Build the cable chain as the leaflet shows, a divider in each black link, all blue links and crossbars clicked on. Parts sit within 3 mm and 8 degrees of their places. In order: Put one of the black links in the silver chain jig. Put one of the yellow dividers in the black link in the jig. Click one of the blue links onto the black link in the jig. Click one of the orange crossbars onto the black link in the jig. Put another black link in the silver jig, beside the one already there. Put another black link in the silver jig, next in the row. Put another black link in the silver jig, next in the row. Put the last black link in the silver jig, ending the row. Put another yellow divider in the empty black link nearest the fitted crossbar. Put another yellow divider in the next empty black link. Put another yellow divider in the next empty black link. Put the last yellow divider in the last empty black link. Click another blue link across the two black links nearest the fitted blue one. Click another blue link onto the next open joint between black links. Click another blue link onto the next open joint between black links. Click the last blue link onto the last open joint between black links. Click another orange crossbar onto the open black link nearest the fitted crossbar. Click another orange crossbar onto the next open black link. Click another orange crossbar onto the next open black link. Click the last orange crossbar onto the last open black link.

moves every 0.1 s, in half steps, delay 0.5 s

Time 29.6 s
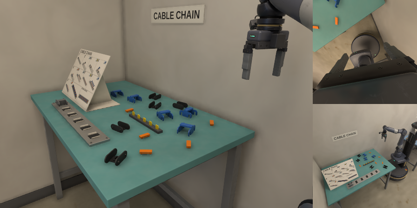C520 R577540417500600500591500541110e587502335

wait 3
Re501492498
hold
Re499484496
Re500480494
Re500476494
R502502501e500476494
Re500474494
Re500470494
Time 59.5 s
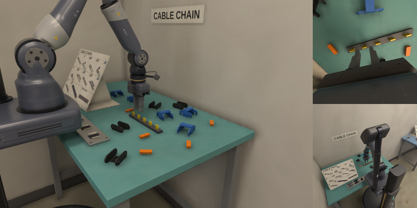C520 R480595489500600500561500420029e451459469

R498498499
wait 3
R500512500
R499526502
R499530502
R498528499
R500522497
R500516497
R498508499
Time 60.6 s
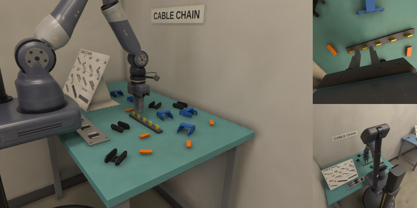C520 R479598489500600500561500420029e453461470

hold
hold
R500500500500500500471
hold
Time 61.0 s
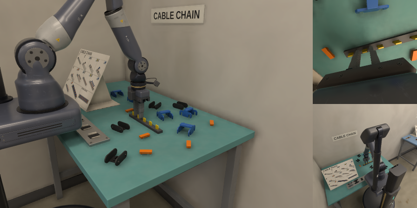C520 R479603489499600500561500420029e456465472

hold
R500498497
hold
hold
R498498499
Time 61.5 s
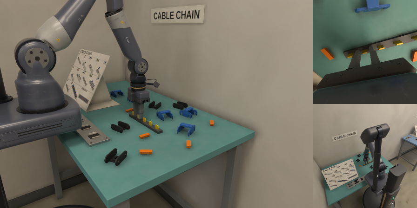C520 R479604489500600500561500420019e456465473

R498490499
R498478499
R498466499
R497456500
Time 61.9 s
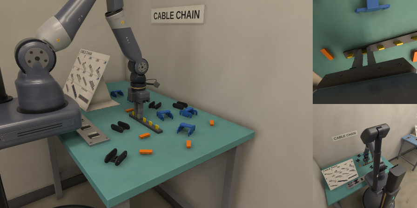C520 R479604489500600500561500420015e456465472

R488444503
R472434507
R447434513
R425442518
R412452523
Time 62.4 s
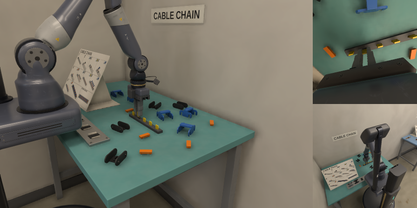C520 R479598489500600500561500420015e452460470

R409462524
R407464522
R409464524
R407464527
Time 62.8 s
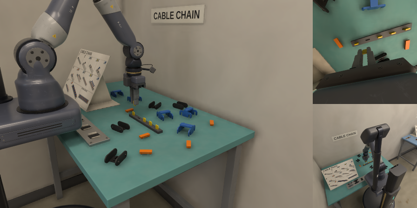C520 R471584491500600500561500420015e437450466

R405464528
R408466528
R409466531
R409472534
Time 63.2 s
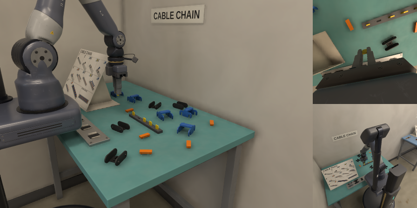C520 R451575496500600500561500420015e421443462

R408482535
R407506532
R408532528
R417552522
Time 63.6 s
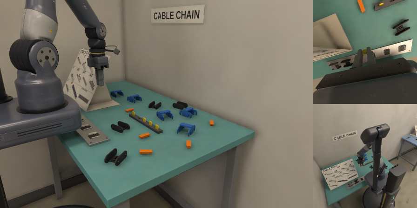C520 R428567503500600500561500420015e409440457

R425564518
R432572513
R437576513
R450574510
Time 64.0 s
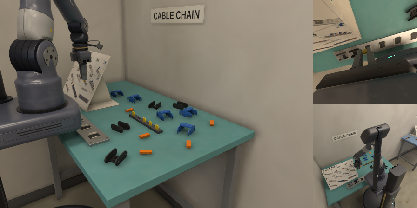C520 R407568510500600500561499420015e403440461

R468566506
R485554503
R494540501
R501526498
